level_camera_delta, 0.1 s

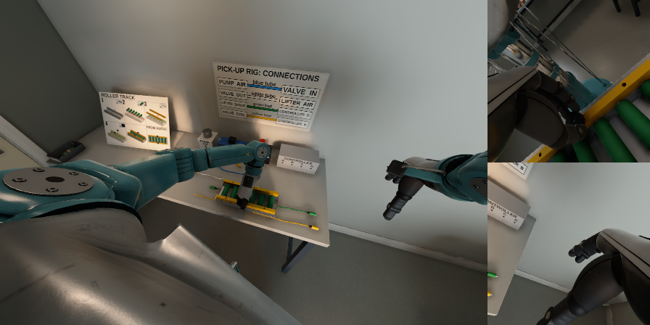R 336 320 199, 0 100 0, 57 0 82, 96, tips 15 -12 123, 21 106 124, 4 106 125. L 3 597 340, -1 100 1, 30 0 95, 19, tips 18 -28 124, 24 -62 125, 6 -63 125. Base. Head 35 47. Camera 667, 0 73 68, 100 0 0

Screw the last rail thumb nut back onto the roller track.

R501500500500500500500 L503499499499532500485t496482495i499507498m500508497 B500500500
